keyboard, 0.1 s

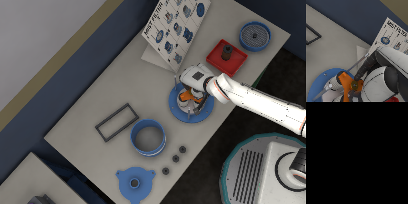R 43 1316 479, 1 100 0, -66 1 75, 14, tips 21 41 176, 21 91 178, 9 62 105, -14 57 94, -30 56 85. Camera 2308, -9 95 31, 100 9 0

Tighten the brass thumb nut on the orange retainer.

> q4
